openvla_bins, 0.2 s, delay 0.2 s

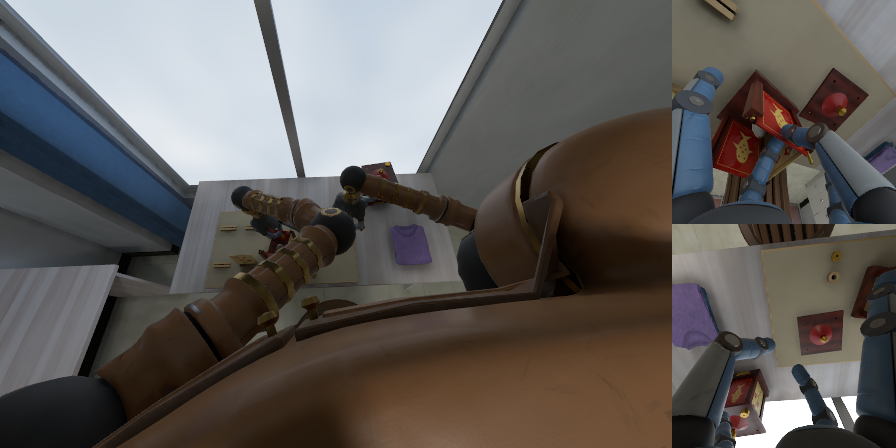R 52 -12 936, 0 44 90, -67 -67 32, 42, tips 0 -31 179, 142 0 161, 0 31 179, -146 0 158. L -258 30 1020, 21 43 88, 15 -90 40, 0, tips 0 8 178, 115 0 177, 0 -9 178, -116 0 177. Camera 1847, 0 -44 -90

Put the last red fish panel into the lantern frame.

128 128 128 128 128 128 54 128 128 128 128 128 128 128 128 128 128 128 128 128 128 130 128 128 128 0 128 128 128 128 128 128 128 128 128 128 128 128
